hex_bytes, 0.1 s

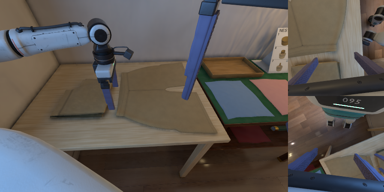R 132 139 120, 0 100 0, -87 0 49, 128. L -132 390 400, 0 100 0, 5 0 -100, 128. Base. Head 29 45. Camera 1327, 0 70 71, 100 0 0

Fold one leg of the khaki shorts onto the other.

7A47EF8378028038381208017FF814800800800140800800800800800
